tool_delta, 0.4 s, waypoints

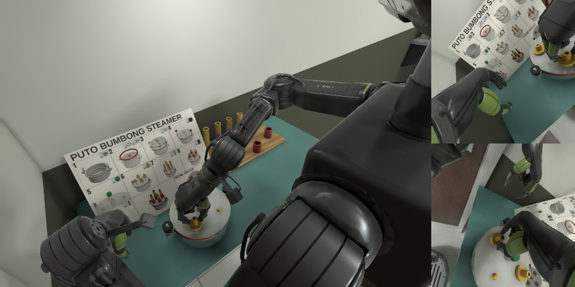R -87 526 338, 0 100 0, -96 0 -26, 9, tips 16 31 124, 15 65 125, 7 45 70, -9 40 63, -21 40 56. L -246 498 260, 0 100 0, 35 0 -94, 41, tips 15 -19 124, 23 -75 125, 6 -75 125, -10 -40 66, -22 -39 60. Base. Camera 1470, -4 62 78, 100 6 0

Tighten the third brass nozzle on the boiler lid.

R501500500500500500492t486506500i513494500m500500499r500500500l500501500 L500500500500500500501t500500500i500501500m500500500r500500500l500501500 B500500500
